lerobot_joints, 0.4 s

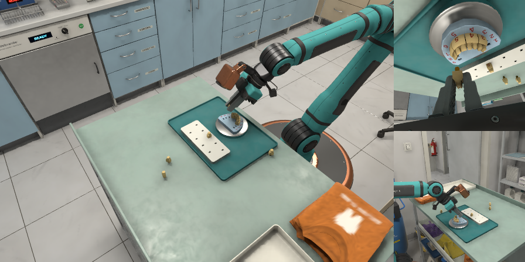R joints 20 -34 133 -12 44 18, 415 -165 92, 51 -35 -79, 54 84 -2, 14. Camera 1004 286 732, -47 -50 -72, -72 69 -1
{"j1.pos": 20.0, "j2.pos": -33.7, "j3.pos": 132.8, "j4.pos": -12.3, "j5.pos": 44.5, "j6.pos": 18.5, "grip.pos": 12}

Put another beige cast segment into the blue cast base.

{"j1.pos": 20.2, "j2.pos": -33.4, "j3.pos": 135.4, "j4.pos": -12.9, "j5.pos": 41.6, "j6.pos": 19.2, "grip.pos": 0}
